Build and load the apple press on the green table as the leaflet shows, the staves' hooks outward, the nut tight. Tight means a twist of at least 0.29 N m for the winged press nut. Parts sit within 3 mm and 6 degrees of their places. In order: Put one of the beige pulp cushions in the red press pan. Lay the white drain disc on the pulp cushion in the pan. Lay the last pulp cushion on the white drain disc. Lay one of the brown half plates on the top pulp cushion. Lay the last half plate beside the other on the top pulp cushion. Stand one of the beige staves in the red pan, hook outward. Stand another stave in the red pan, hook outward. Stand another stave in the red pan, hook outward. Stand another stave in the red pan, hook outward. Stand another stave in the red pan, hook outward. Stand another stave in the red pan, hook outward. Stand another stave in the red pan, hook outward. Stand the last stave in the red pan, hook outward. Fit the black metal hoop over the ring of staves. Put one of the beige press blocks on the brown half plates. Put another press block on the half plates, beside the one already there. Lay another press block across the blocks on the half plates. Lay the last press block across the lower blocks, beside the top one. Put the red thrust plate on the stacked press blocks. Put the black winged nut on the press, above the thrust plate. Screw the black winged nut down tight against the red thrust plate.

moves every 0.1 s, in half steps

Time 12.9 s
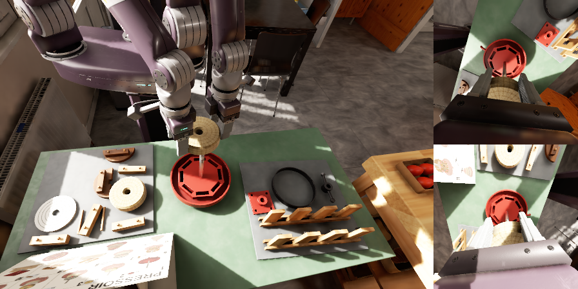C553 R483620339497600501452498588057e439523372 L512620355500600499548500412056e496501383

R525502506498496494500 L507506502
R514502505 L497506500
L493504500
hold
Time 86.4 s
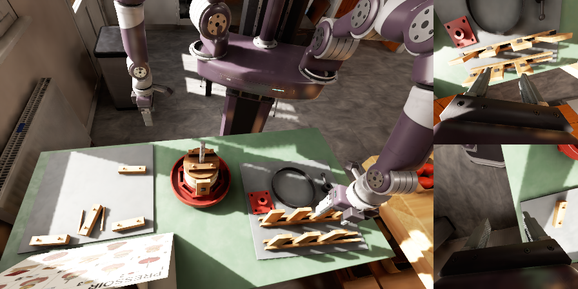C553 R446661402500600500510500401070e458535408 L597648300499600500597501474062e595531337

L561514484499448498500
L552518486499454498500
L540528490500466500500
L526534495500478500500
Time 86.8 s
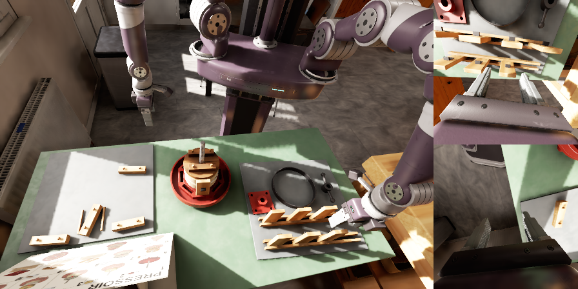C553 R446661402500600500510500401070e458535407 L607653297499600501600501505062e602536335

L513528500499490498500
L502520503
L498510504
hold
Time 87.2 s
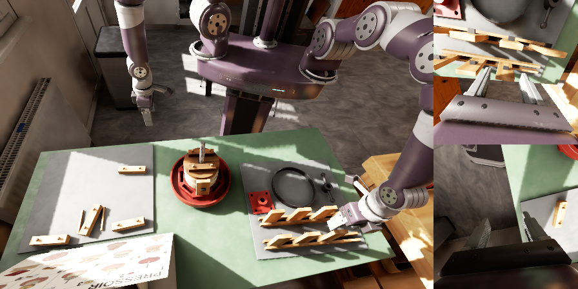C553 R446661402500600500510500401070e458535407 L608657297500600500600500508062e603540333

hold
hold
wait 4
L501510502500498500500
L503524500
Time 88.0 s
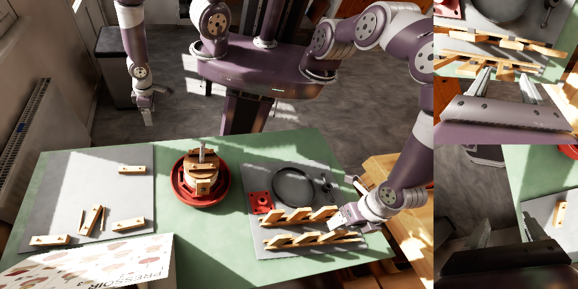C553 R446661402500600500510500401070e458535407 L608658298500600500600500508062e603541333

L504528499
L503528500
L501520502
L498512501
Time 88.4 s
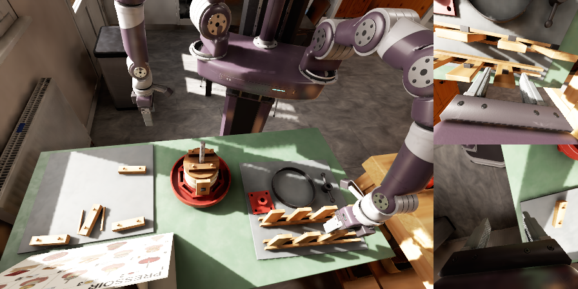C553 R446661402500600500510500401070e458535407 L608664297500600500600500508062e603546331

hold
L500500503
L501498502500500500460
L501498502500500500460
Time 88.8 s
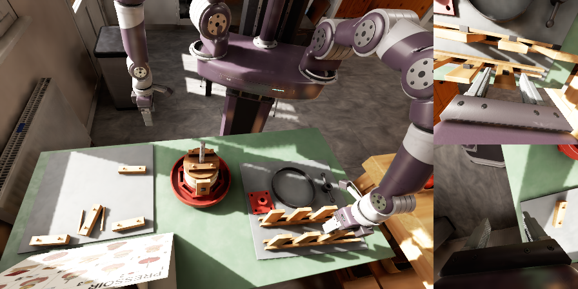C553 R446661402500600500510500401070e458535407 L608665297500600500600500508047e603547331

L501498502500500500460
L500500503500500500490
L500496503500500500490
L501482502500500500490
L500466500
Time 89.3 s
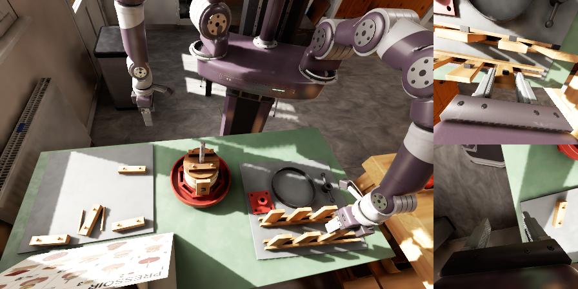C553 R446661402500600500510500401070e458535407 L608664297500600500600500508045e603546331

L497460500
L497464500
L500480500
hold
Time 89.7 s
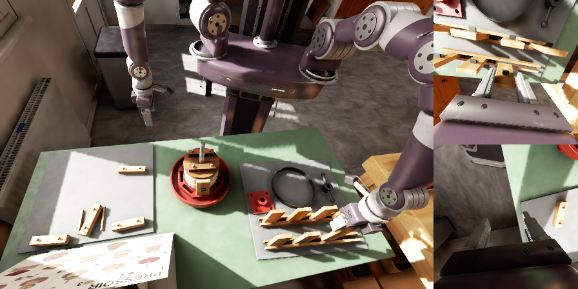C553 R446661402500600500510500401070e458535407 L607657297500600500600500508045e603541333

L501498502
hold
L500494503
L497476502500502500500
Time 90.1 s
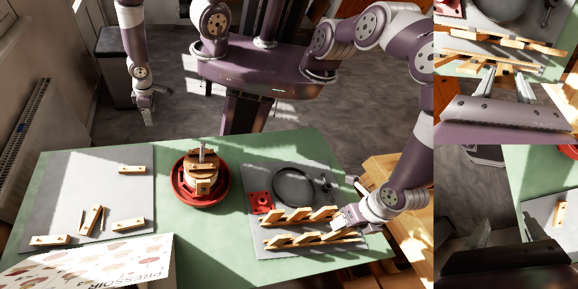C553 R446661402500600500510500401070e458535407 L607657297500600501600500508045e603540333

L492452503500508500500
L483432511500522500500
L470422520500536500500
L457430525500546500500
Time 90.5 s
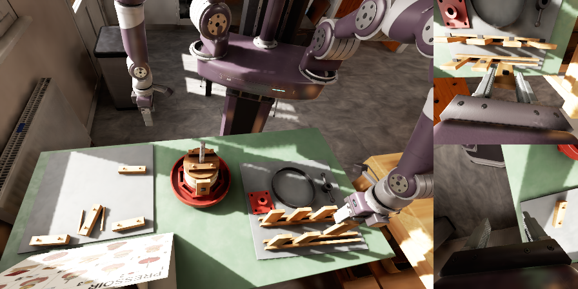C553 R446661402500600500510500401070e458535407 L604643299500600500600500492045e600529339

L447444526500552500500
L439460526503554500500
L435470530503554500500
L433476534501554502500
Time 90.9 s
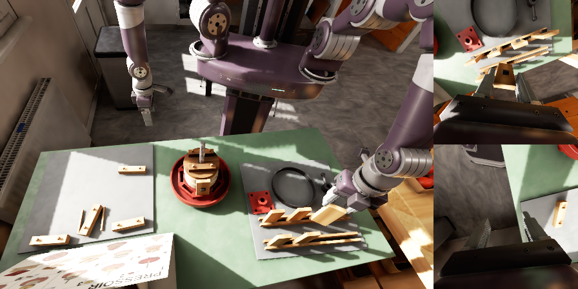C553 R446661402500600500510500401070e458535407 L590634304501600500589499454045e591520345

L433480534501554502500
L431484532501554502500
L430490530500554500500
L430496530500554500500
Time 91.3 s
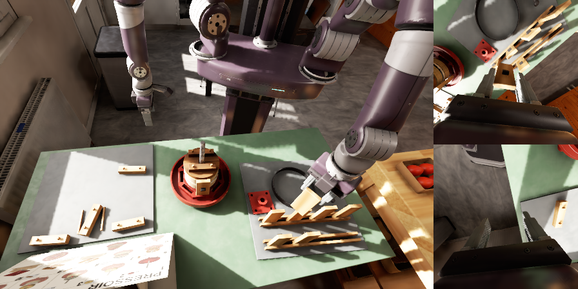C553 R446661402500600500510500401070e458535407 L575631311501600500563499422045e582516350

L429500532501554502500
L427504533501554502500
L425508534501554502500
L424512535501554502500
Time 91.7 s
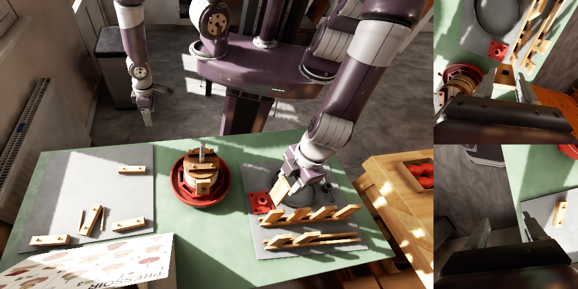C553 R445661402500600500510500401070e458535407 L559632318501600500526500403045e572516353

L421514538501554502500
L417516536501554502500
L419520532501554502500
L417526530500554503500
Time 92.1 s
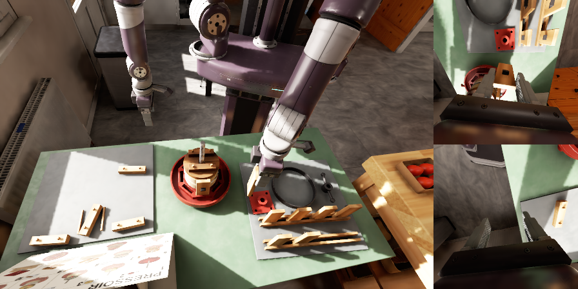C553 R445661402500600500510500401070e458535407 L543635324502600500490501401045e560519356

L419530529500554503500
L422536529501552502500
L426538528501546502500
L438534524500536503500
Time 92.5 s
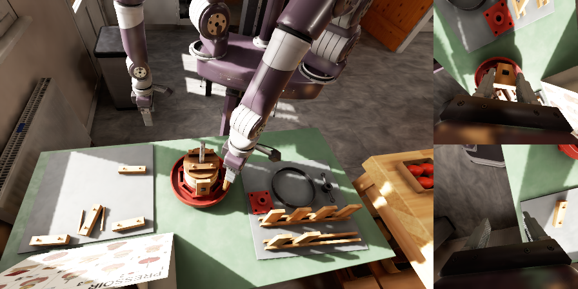C553 R445661402500600500510500401070e458535407 L523643331502600500448501414045e548527358

L456530518500528503500
L477524510500516503500
L492520503
L500510500
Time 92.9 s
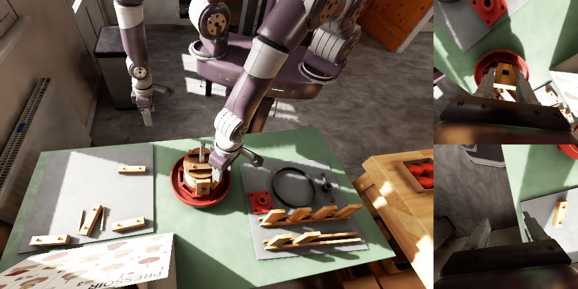C553 R445661402500600500510500401070e458535407 L516649333501600500438501422045e543533359

L503502500500500500500
hold
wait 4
L504498502
hold
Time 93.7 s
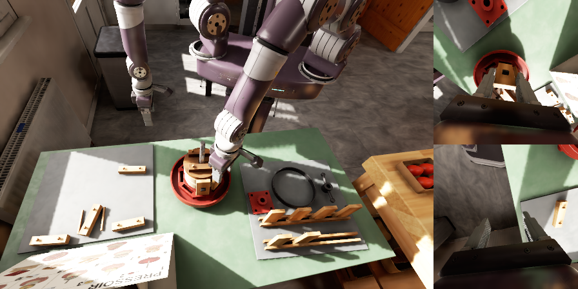C553 R445661402500600500510500401070e458535407 L516650333501600500438501422045e543533358

hold
hold
L502504503
L504510505
L505510504
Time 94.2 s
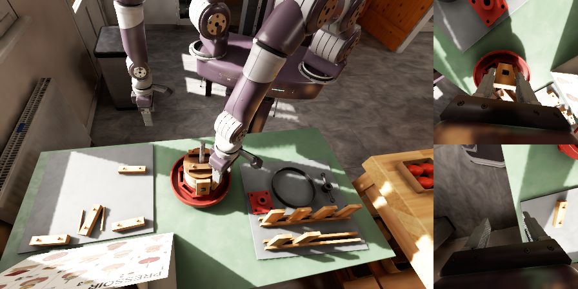C553 R445661402500600500510500401070e458535407 L517651334501600500438501422045e543534358

L504506502
hold
L503500500
hold
hold
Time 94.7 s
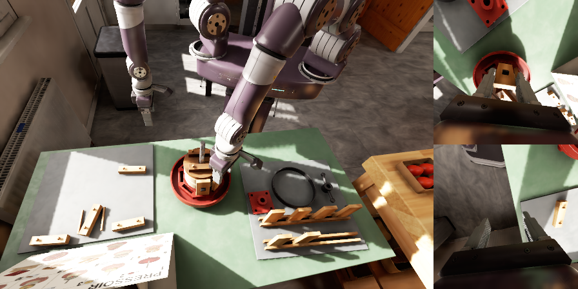C553 R445661402500600500510500401070e458535407 L517652334501600500438501422045e542535358

hold
L501502502
L500506500
L500506500
L500506500
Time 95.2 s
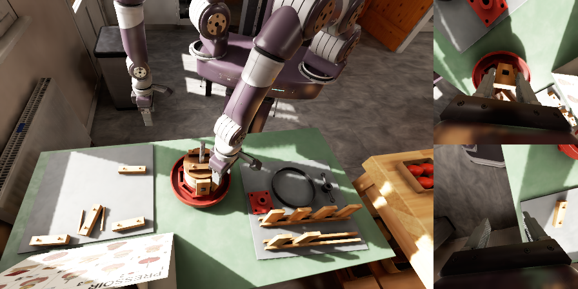C553 R445661402500600500510500401070e458535407 L517653333501600500438501422045e542536357

L501508502
L502508503
L501504502
hold
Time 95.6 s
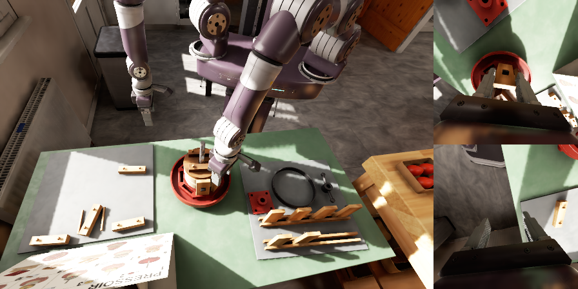C553 R445661402500600500510500401070e458535407 L516655334501600500438501422045e541538357

hold
hold
L504506502
L504514502
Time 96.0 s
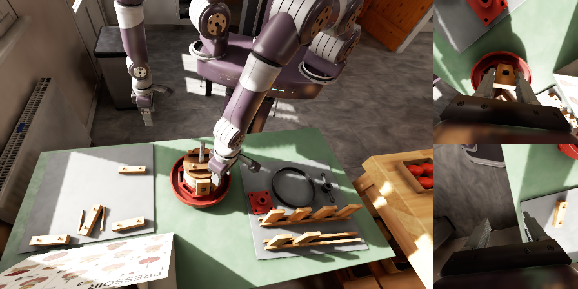C553 R445661402500600500510500401070e458535407 L516657334501600500437501422045e541538357

L504516502
L503512500500500500514
L503506500500500500505
hold
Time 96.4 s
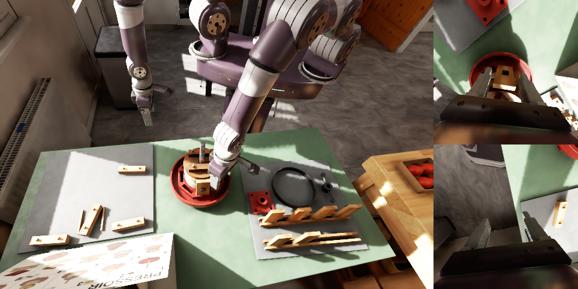C553 R445661402500600500510500401070e458535407 L517659334501600500437501422059e541541356

hold
hold
hold
hold
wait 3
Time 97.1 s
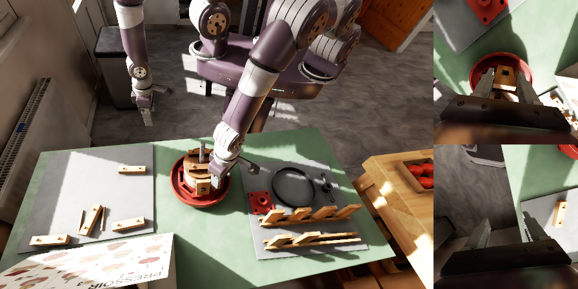C553 R445661402500600500510500401070e458535407 L517659334501600500437501422050e541541356

L502476503498500501500
L505452504
L513448500498494501500
L525456496500484500512
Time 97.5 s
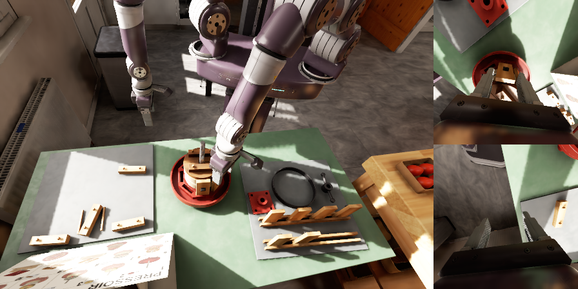C553 R445661402500600500510500401070e458535407 L518651334500600499439499421050e543534358

L551464491500470500500
L577470489500456500500
L587480489500450500500
L591488491502448499500
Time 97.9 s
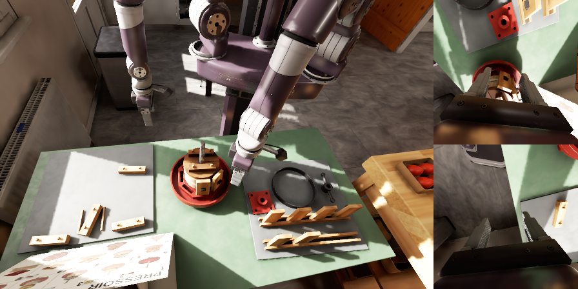C553 R445661402500600500510500401070e458535407 L532645331500600499465499406062e553526357

L592496493502446499500
L592502495500446497500
L592502493500446497500
L592502488500448500500
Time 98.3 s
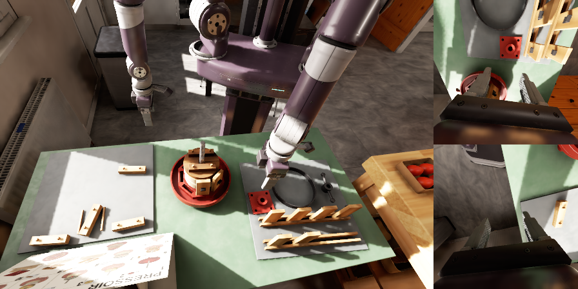C553 R445661402500600500510500401070e458535407 L549645329500600500501500400062e564523352

L593500487500446500500
L594500489500446497500
L594500489500446497500
L595500486499446498500
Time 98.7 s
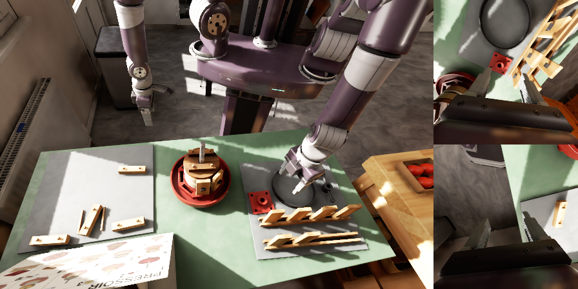C553 R445661402500600500510500401070e458535407 L572645326500600500545500411062e578522348

L596502487499446498500
L594502491499446498500
L591502491499446498500
L592502488500446497500
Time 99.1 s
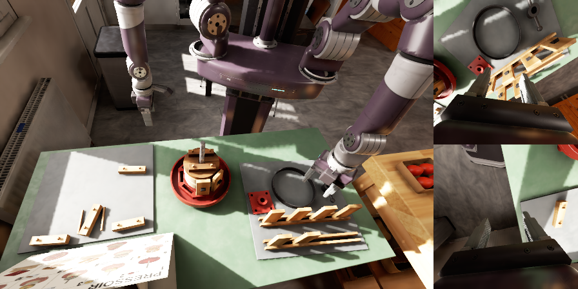C553 R446661402500600500510500401070e458535407 L592646323500600500577500437062e592522346

L592504488502448499500
L588506491500448500500
L587508492499446498500
Re501500502 L585512493500446497500e557514492
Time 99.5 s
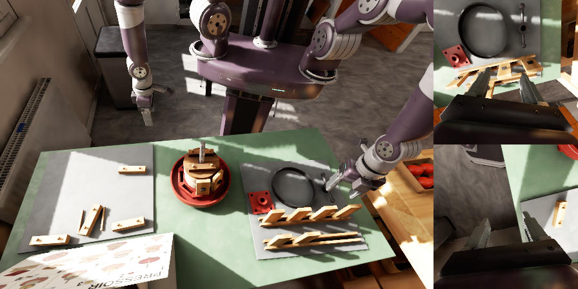C553 R446661402500600500510500401070e458535407 L611647321499600500596501473062e606525346

L584516491500450497500e556522490
L576522490499456498500e548526494
L554532494499470498500e537532492
L532536499500482497500e523534487
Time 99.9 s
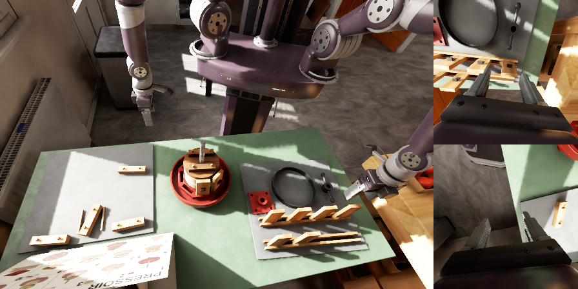C553 R446661402500600500510500401070e459535408 L626652319499600500600501504062e617530344

L514530499e512528489
L504520499499498498500e504518492
Le502508496
hold
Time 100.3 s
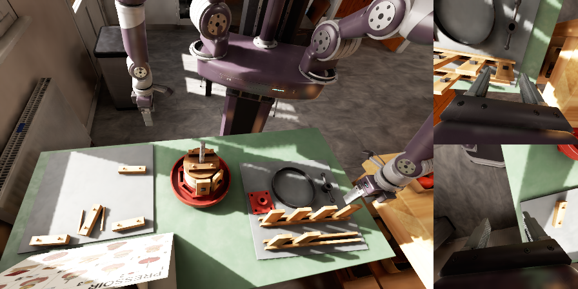C553 R446661402500600500511500401070e459535408 L628657318500600500600500508062e619535342

hold
L500500503
hold
hold
L498498501
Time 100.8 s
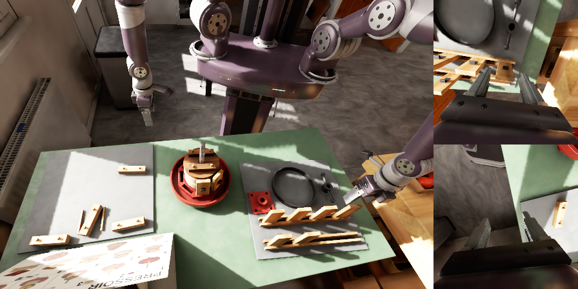C553 R446661402500600500510500401070e459535408 L628657318501600500600499508062e619535342

hold
L498498501
hold
hold
L501510502
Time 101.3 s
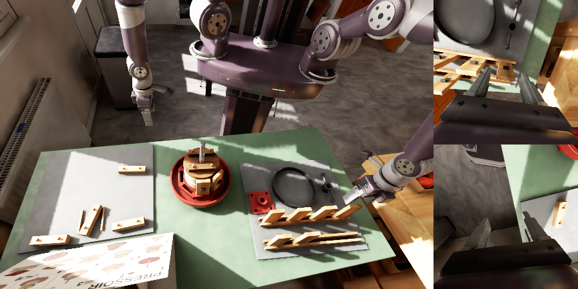C553 R446661402500600500510500401070e459535408 L628657318501600500600499508062e618535342

L501524502500498503500
L501530502
L501530502
L501522502
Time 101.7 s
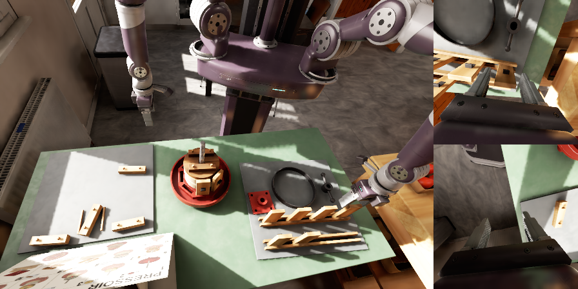C553 R446661402500600500510500401070e459535408 L628664318499600500600501509062e620541340

L501512502499500498500
L500506503
hold
hold
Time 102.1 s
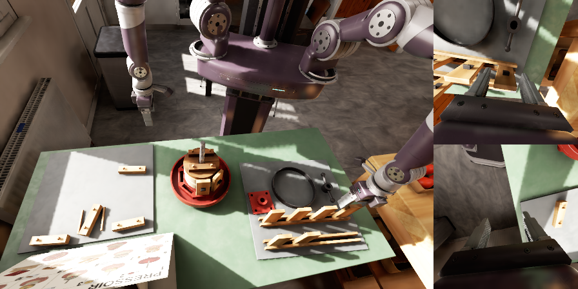C553 R446661402500600500510500401070e459535408 L628666318500600500600500509062e620542339

L501498502500500500460
L501498502500500500460
L500498503500500500460
L500498503500500500490
L500496503500500500490
L500480503500500500490
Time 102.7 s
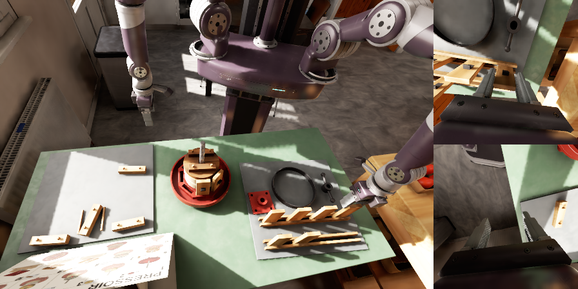C553 R446661402500600500510500401070e459535408 L628665318500600500600500509045e620542339

L498464501
L498460501
L500466500
L500480500
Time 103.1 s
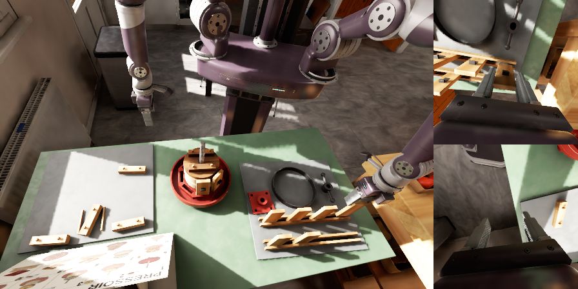C553 R446661402500600500510500401070e459535408 L628658318500600500600500509045e619536341

L501492502
hold
hold
L480494510500508500500
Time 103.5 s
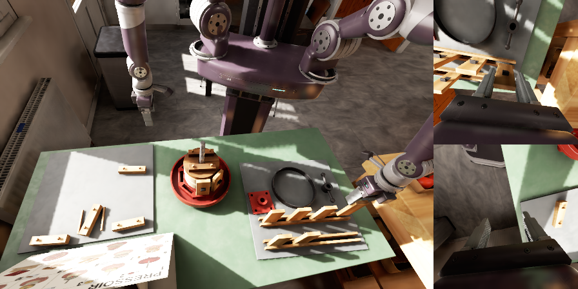C553 R446661402500600500510500401070e459535408 L628657318500600500600500509045e619535342

L457488520500518500500
L435484530500526500500
L417484536500532500500
L407486536498538501500
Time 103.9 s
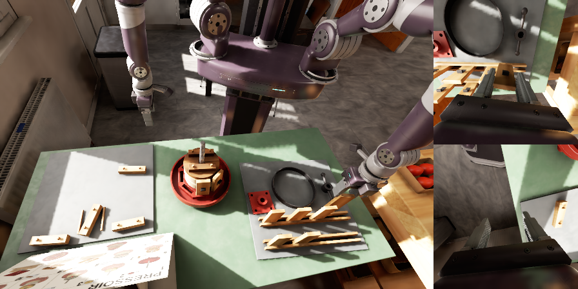C553 R446661402500600500510500401070e459535408 L617655322501600500600499493045e609530342

L402490537501540502500
L403492534501540502500
L405492530501540502500
L407492533501542502500
